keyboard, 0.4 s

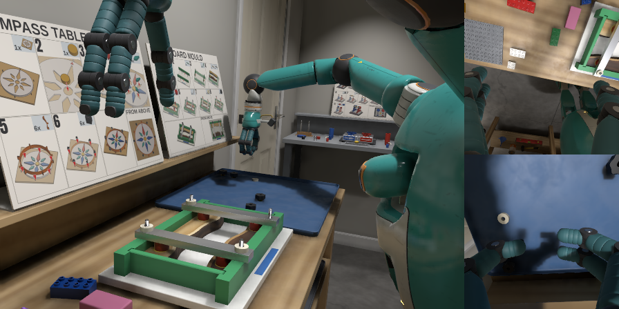R 73 240 1267, 0 100 -1, -37 -1 -93, 34, tips 0 -26 129, 12 25 131, -12 25 131. L -94 20 393, 0 100 0, 20 0 98, 126, tips 0 75 145, 12 -74 147, -12 -74 147. Base. Camera 1218, 1 19 98, 100 -5 0

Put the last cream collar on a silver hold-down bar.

R> d22 f40 w62
